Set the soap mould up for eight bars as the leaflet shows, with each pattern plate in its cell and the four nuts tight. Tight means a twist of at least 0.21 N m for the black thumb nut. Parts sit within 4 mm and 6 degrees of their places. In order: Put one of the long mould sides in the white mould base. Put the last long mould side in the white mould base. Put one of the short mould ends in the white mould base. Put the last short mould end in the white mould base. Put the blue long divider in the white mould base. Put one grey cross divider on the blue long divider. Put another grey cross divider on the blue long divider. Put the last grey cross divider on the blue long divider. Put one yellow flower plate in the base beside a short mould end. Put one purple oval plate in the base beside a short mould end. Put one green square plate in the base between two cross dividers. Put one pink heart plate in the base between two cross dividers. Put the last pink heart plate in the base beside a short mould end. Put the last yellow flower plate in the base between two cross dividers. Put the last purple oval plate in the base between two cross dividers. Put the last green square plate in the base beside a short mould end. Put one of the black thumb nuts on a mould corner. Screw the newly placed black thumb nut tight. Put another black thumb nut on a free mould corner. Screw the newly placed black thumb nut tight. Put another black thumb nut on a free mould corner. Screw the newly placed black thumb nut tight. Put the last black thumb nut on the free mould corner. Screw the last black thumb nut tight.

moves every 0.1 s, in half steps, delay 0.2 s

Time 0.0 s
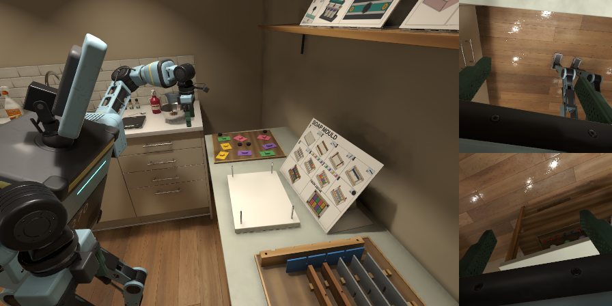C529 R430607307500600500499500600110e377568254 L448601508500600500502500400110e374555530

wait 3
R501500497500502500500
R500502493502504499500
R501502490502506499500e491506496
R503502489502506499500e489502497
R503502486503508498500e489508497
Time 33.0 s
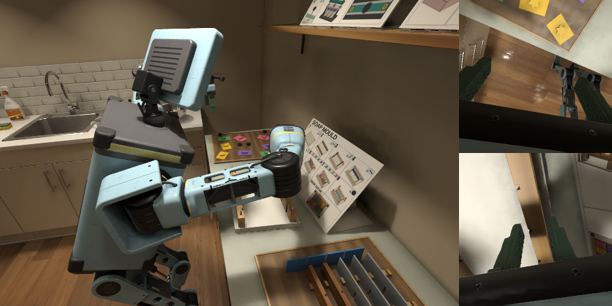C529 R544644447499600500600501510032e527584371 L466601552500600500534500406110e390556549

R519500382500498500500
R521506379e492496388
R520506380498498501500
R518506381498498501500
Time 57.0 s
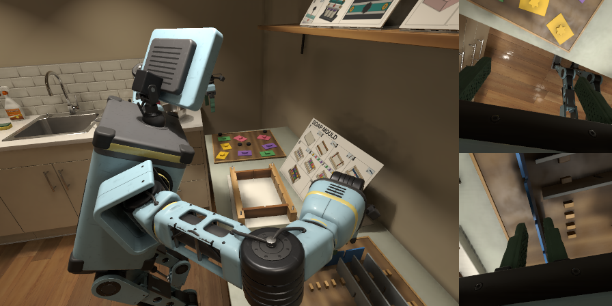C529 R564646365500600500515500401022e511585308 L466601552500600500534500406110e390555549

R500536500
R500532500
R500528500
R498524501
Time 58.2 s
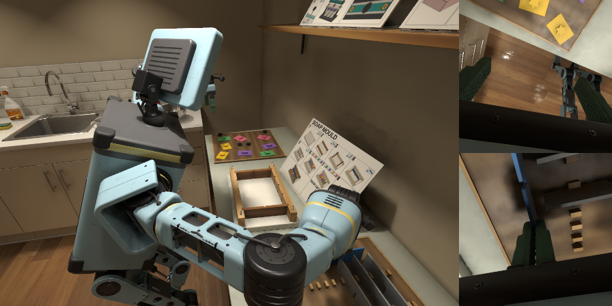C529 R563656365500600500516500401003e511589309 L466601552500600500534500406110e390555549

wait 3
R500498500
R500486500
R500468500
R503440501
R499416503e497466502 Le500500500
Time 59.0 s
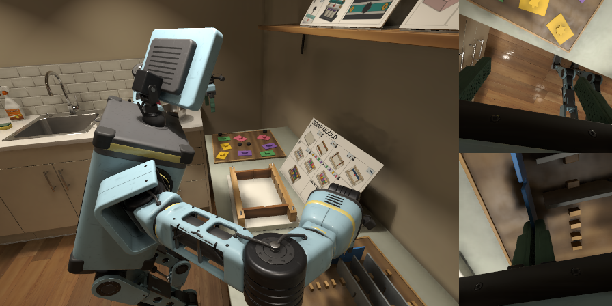C529 R563653365500600500516500401003e511588308 L466601552500600500534500406110e390555549

R492400517500492500500
R481400538500480500500
R466436570498464501500
R451476599498448501500
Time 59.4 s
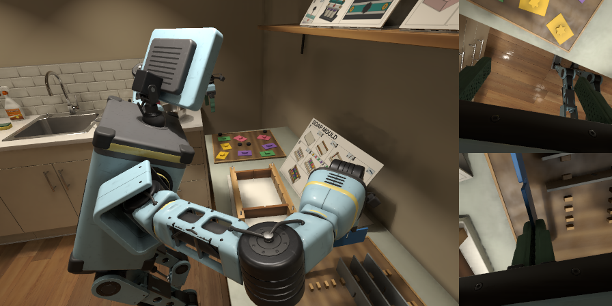C529 R561633369500600501523501403003e511581310 L466601552500600500534500406110e390555549

R443498613500442500500e528478553
R441502614500440500500
R440502612500440500500
R441502614501440502500
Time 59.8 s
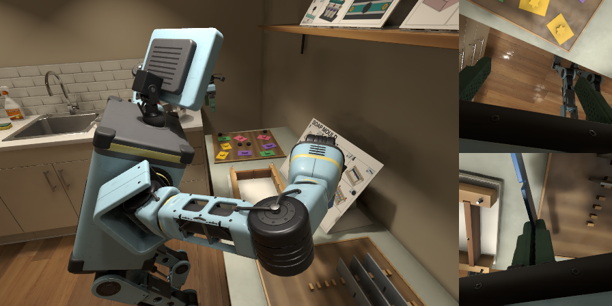C529 R550630392500600499561499421003e517576322 L466601552500600500534500406110e390555549

R443500613501442502500
R443502613500442500500e523486591
R443502613502440499500
R442500611503440501500
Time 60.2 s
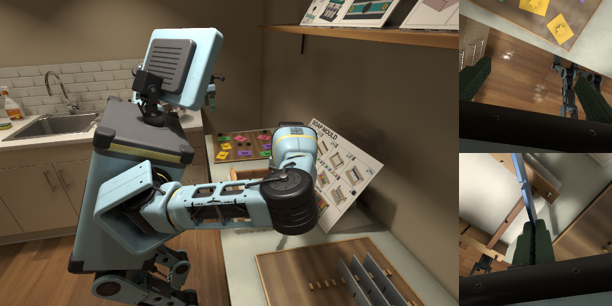C529 R535630420501600499592499461003e524574341 L466601552500600500534500406110e390555549

R444500607501444502500
R449502600500448500500
R462516575500460500500
R476526545502476499500e499508543
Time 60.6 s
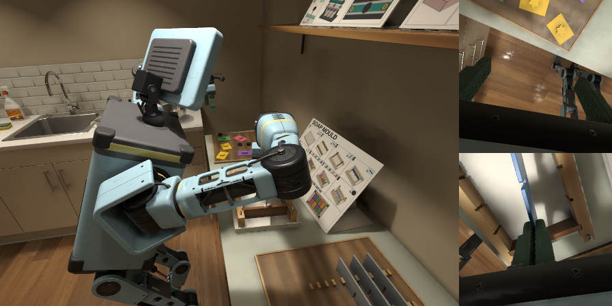C529 R524630440500600499600500498003e526574363 L466601552500600500534500406110e390555549

R489534521503490501500
R498534504500496500500
R500524500
hold
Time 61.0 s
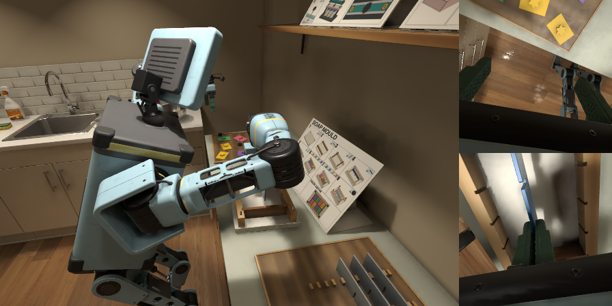C529 R521638447500600499599500510003e526577370 L466601552500600500534500406110e390555549

hold
hold
hold
R501500497
R501502494
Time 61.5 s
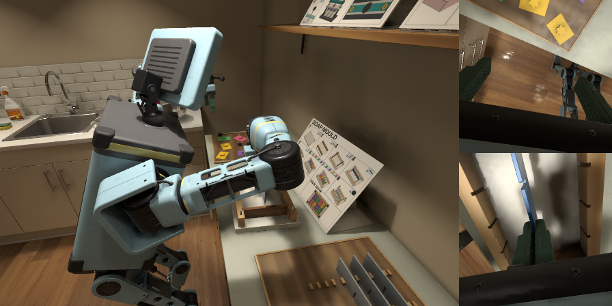C529 R521638447500600499600500510003e526577370 L466601552500600500534500406110e390555549

R500502493
R501504494
R501506497
R501510497
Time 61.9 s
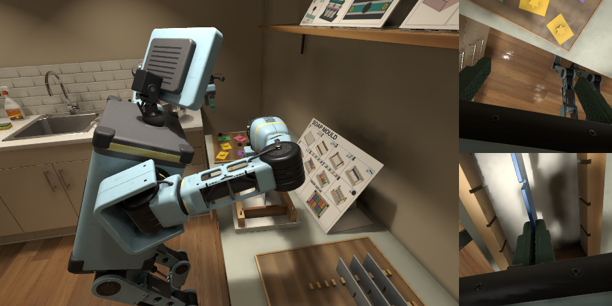C529 R521639446500600499600500510003e526578369 L466601552500600500534500406110e390555549

R500510500
R500510500
R500510500
R500510500
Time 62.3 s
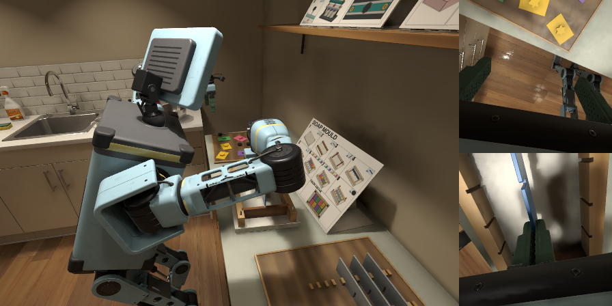C529 R521641445500600499600500510003e526579369 L466601552500600500534500406110e390555549

R500510500
R500510500
R500510500
R500510500
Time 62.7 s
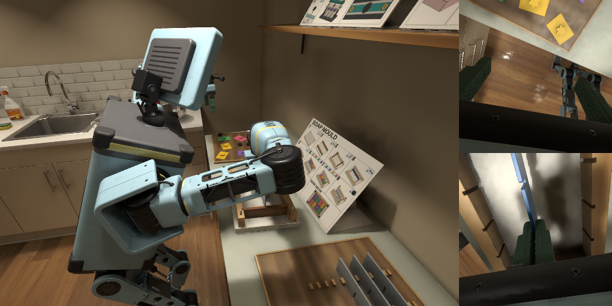C529 R521643445500600499600500510003e526580369 L466601552500600500534500406110e390555549

R500510500
R500510500
R500510500
R500510500
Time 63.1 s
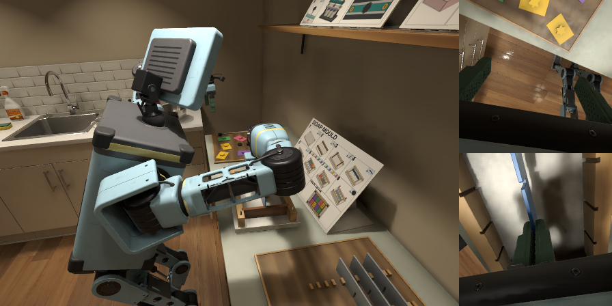C529 R521646445500600499600500510003e527581369 L466601552500600500534500406110e390555549

R500510500
R500512500
R500512500
R500510500
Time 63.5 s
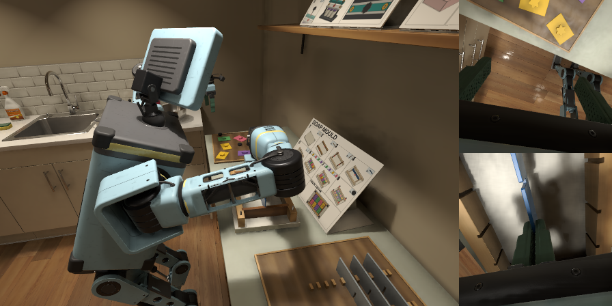C529 R521648445500600499600500510003e527583369 L466601552500600500534500406110e390555549

R500510500
R500510500
R500510500
R500510500
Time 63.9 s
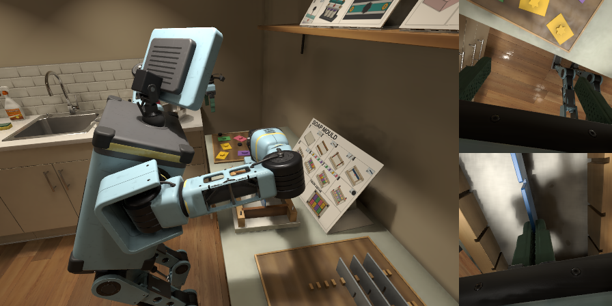C529 R521651445500600499600500510003e527584369 L466601552500600500534500406110e390555549

hold
hold
hold
R500500500498500501519
hold
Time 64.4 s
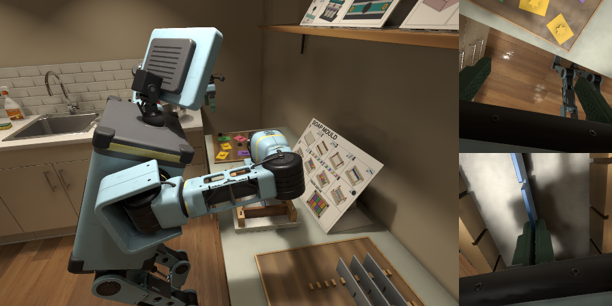C529 R521652445500600499600500510003e527585369 L466601552500600500534500406110e390555549

hold
hold
hold
hold
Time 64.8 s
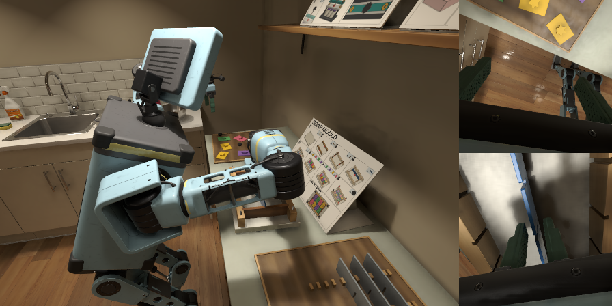C529 R521652445500600499600500510022e527585370 L466601552500600500534500406110e390555549

hold
R500498500
R500482500
R500458500
R508442483
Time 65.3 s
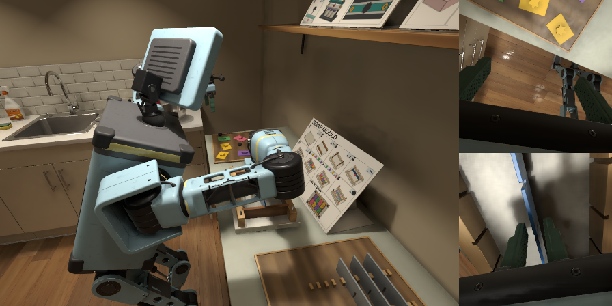C529 R521649445500600499600500510022e527584370 L466601552500600500534500406110e390555549

R524442455e497462450
R541458425e499474423
R551484403500498500500
R556502393
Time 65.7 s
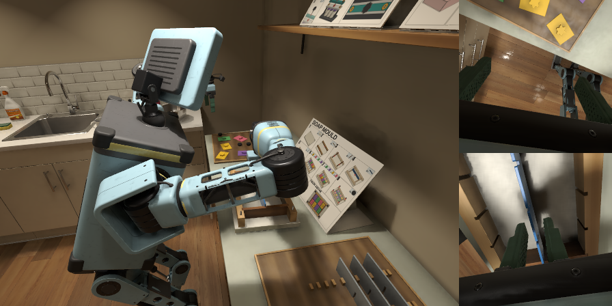C529 R527639434500600499599500510022e527577359 L466601552500600500534500406110e390556549

R559506390500498500500
R558506392500498500500
R557506390500498500500e475510407
R557506390e470506413
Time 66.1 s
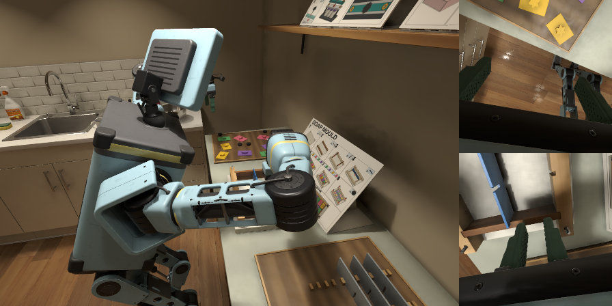C529 R539639412500600500599500512022e524581336 L466601552500600500534500406110e390556549

R559504390500498500500
R559504390
R559506390
R558506392499498498500
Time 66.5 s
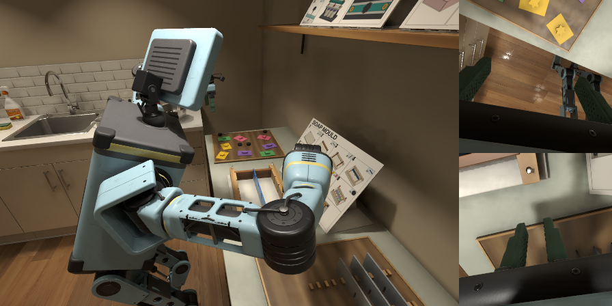C529 R552641388500600500599500513022e517584318 L466601552500600500534500406110e390556549

R558508389e473510456
R558510392500498500500e472508463
R555514395500498500500e480510472
R548518410
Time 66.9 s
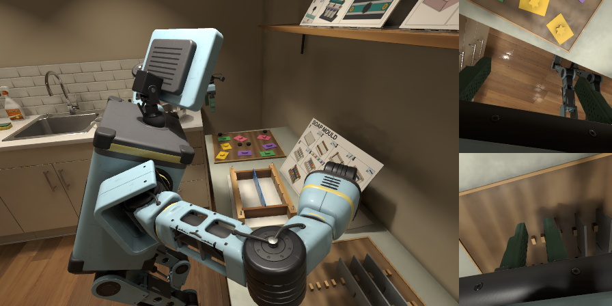C529 R565642364500600501599500514022e511587308 L466601552500600500534500406110e390555549

R533520435
R522510463
R509504485
hold
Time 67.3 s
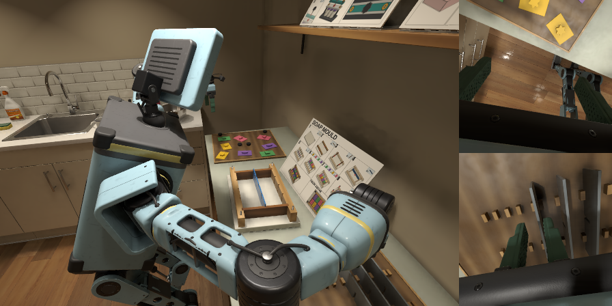C529 R573646349500600501599500515022e509589305 L466601552500600500534500406110e390556549

hold
hold
R499516503
R499532503500498500500
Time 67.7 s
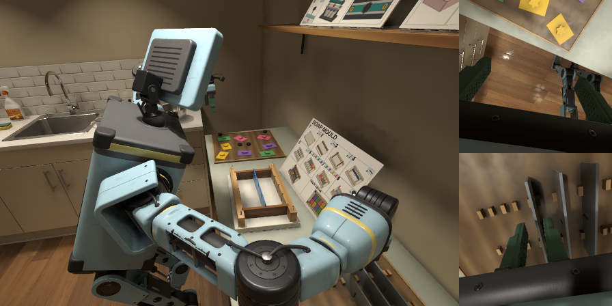C529 R573646349500600500599500515022e509589305 L466601552500600500534500406110e390556549

R499536503
R500532500
R500528500
R500524500
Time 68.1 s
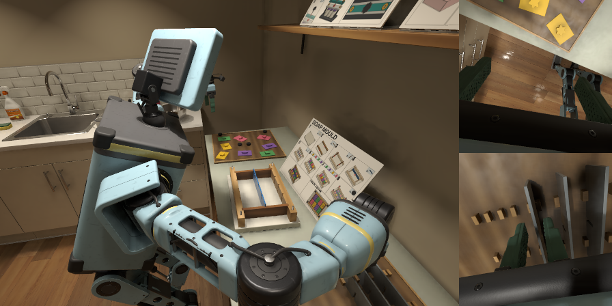C529 R573653349500600500599500516022e509591305 L466601552500600500534500406110e390556549

R500514500
hold
R500500500
hold
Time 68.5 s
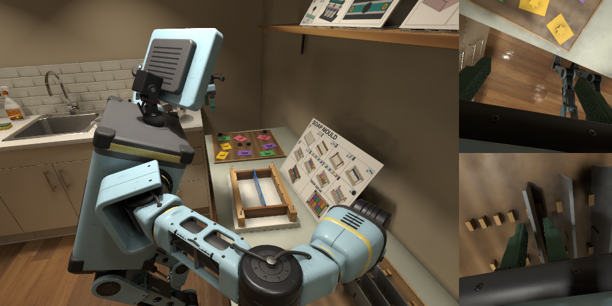C529 R573656349500600500599500516022e509592305 L466601552500600500534500406110e390556549

R500500500500500500478
hold
hold
hold
hold
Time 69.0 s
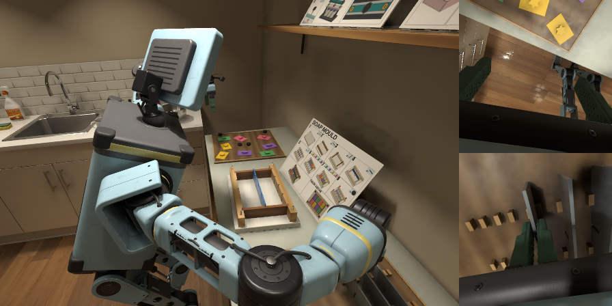C529 R573656349500600500599500516003e509592305 L466601552500600500534500406110e390556549

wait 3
R500498500
R500486500
R500470500
R500448500
R499424503
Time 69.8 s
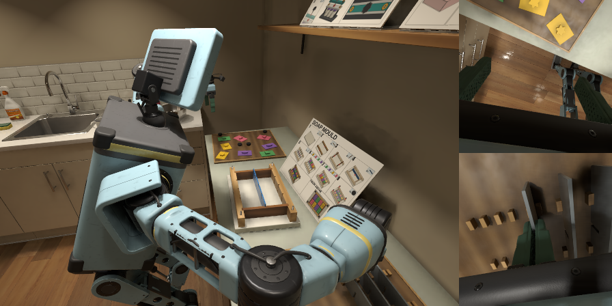C529 R573654349500600501599500516003e509592305 L466601552500600500534500406110e390556549

R496404512500506500500e501462506
R488400526498516501500
R473432559498534501500
R457472590501550502500
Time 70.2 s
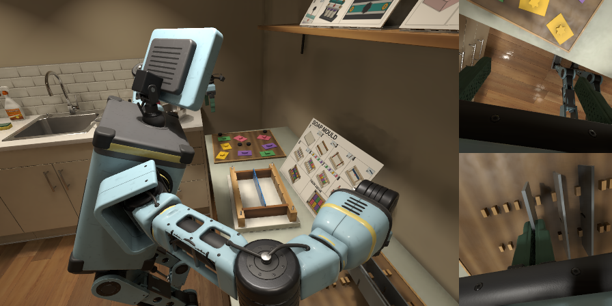C529 R572636351501600501599499512003e509584306 L466601552500600500534500406110e390555549

R449492604501558502500
R446498606500560500500e519480535
R446502606500560500500
R446500606500562500500
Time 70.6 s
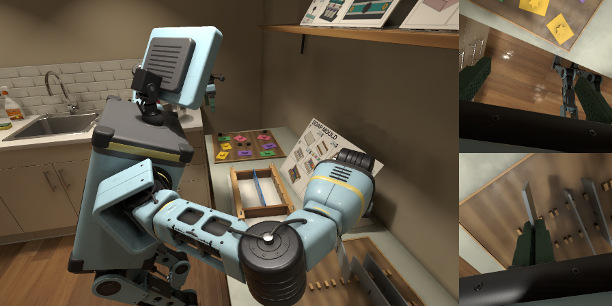C529 R562630370500600500597500475003e513581312 L466601552500600500534500406110e390555549

R446500606503562501500
R448502605501562502500e528480565
R448502605501560502500e525472571
R448500605500560500500
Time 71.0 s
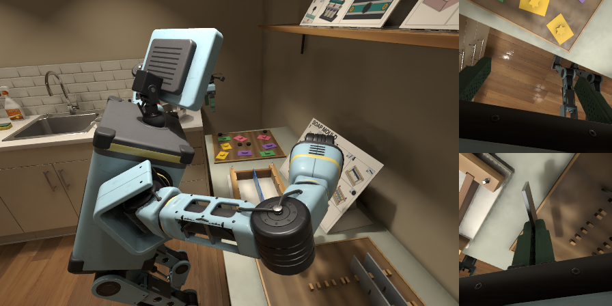C529 R549630396500600500571500429003e519577325 L466601552500600500534500406110e390555549

R448502605500562500500
R449502604502560499500
R454504592500554500500
R461510574500544500500
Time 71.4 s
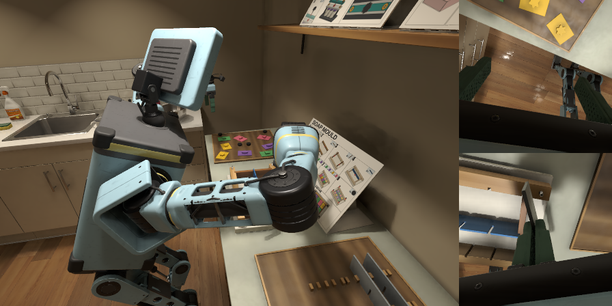C529 R538630417500600500538500407003e524572343 L466601552500600500534500406110e390555549

R476520545500528500500e503494543
R491526520503514501500
R497518507503504501500
R498508501500500500500
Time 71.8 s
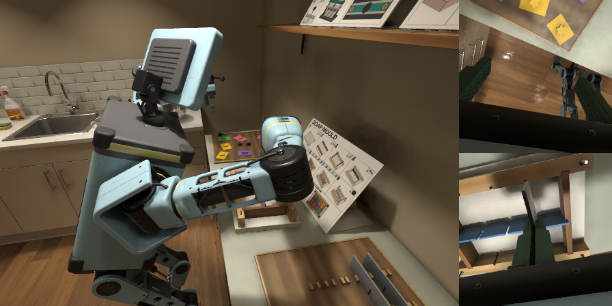C529 R531633430500600500511500401003e525571354 L466601552500600500534500406110e390555549

hold
hold
R502502499
R502506499
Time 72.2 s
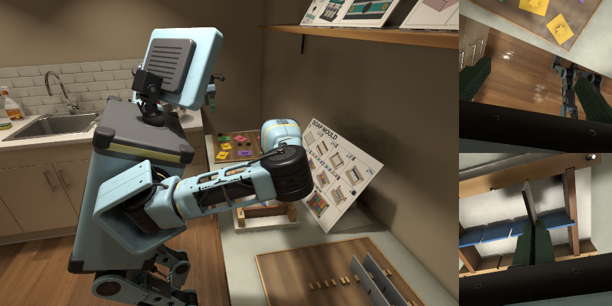C529 R531635431500600500510500400003e525572354 L466601552500600500534500406110e390555549

R500510500499500503500
R500510500
R500510500500500500500
R500510500
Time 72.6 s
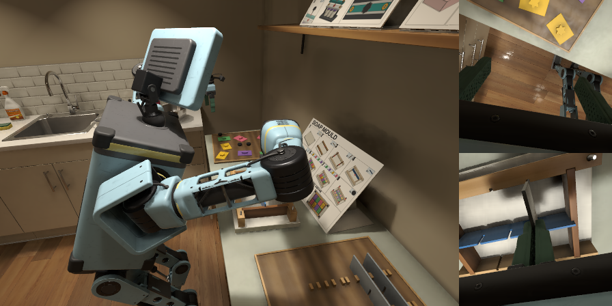C529 R531637431499600500510500400003e525573354 L466601552500600500534500406110e390555549

R500510500
R500510500
R500510500
R500510500
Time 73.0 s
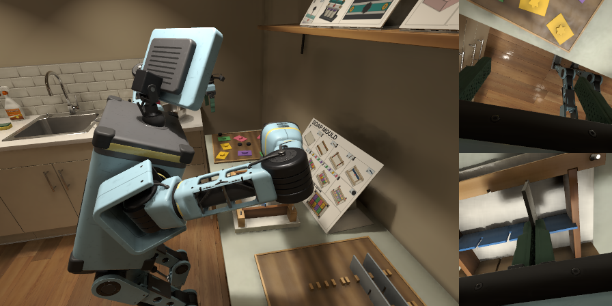C529 R531639431499600500510500400003e526574354 L466601552500600500534500406110e390555549

R500510500
R500510500
R500510500
R500510500
